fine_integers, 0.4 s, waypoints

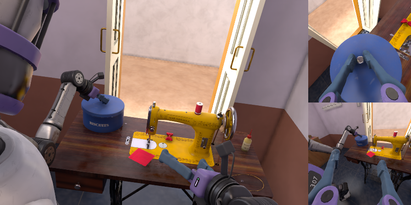R 409 -104 347, 26 93 -25, 85 -35 -40, 100. L 607 549 139, 74 6 -67, 9 -100 1, 19. Camera 13 -374 753, 62 62 -49, 75 -66 12
40899,-10361,34722,-17652,-8126,-9770,10000,60695,54860,13852,-28440,-1274,-12657,1934

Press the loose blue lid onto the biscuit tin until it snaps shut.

40863,-10361,34733,-17644,-8137,-9765,10000,62197,56259,13560,-28309,-1392,-12564,0
